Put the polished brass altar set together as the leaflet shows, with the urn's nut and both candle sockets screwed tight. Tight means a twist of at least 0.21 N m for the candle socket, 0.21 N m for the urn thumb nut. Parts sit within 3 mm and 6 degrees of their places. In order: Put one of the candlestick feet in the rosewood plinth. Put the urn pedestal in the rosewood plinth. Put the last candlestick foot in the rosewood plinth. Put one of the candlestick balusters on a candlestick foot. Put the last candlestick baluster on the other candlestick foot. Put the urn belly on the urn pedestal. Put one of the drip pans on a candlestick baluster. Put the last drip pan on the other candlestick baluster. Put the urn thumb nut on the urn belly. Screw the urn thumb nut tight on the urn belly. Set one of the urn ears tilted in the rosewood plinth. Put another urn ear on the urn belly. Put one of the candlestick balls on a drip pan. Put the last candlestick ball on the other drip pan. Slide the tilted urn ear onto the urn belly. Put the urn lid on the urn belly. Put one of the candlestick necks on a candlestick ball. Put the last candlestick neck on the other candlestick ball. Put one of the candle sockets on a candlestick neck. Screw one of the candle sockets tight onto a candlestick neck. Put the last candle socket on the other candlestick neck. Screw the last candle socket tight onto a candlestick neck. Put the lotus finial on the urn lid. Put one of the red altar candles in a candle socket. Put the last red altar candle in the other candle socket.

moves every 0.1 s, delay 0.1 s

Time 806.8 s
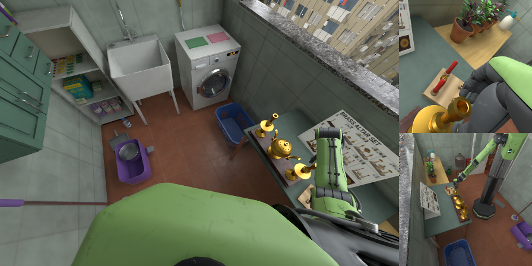C561 R650668294500600499562499422040t514519624i524575626m506575625r490541565e596611251

R502482503499499499500
R503481505499495500500
R503484505500493500500
R502490504
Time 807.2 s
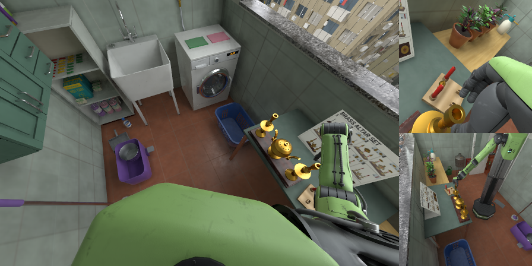C561 R651661296501600499564498423042t515518624i524575626m507575625r490540566e598609251

R500497502500498500500
hold
hold
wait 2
B504500498
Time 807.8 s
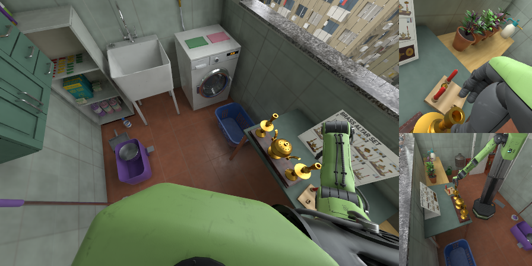C561 R651659296501600499567498426042t515518624i524575626m507575625r490540566e599609250

B517500492
B533499484
B545499478
R502502505 B549499477
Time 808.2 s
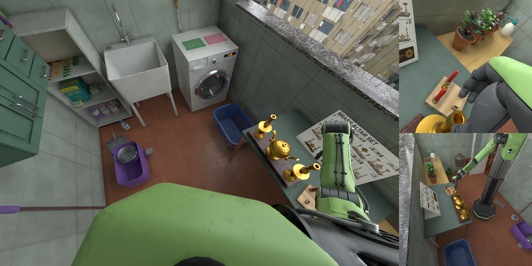C561 R651659297501600499567499426042t515518624i524575626m507575625r490540566e599609253

B545499479
B533500484
R499498495 B516500492
B503500489
